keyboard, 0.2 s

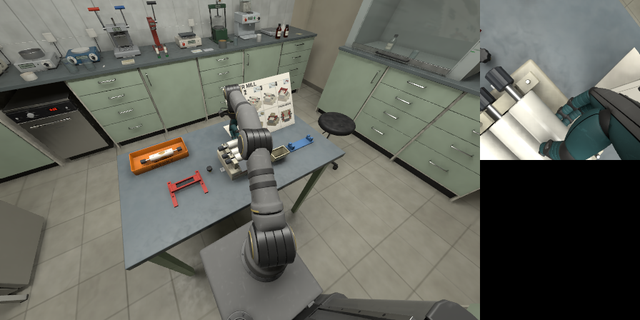R -8 530 568, 36 66 -66, -33 75 57, 29, tips 13 19 105, 18 60 106, 4 60 106. Base. Head -29 50. Camera 642, 0 76 65, 100 0 0

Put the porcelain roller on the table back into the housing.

> f5 x15
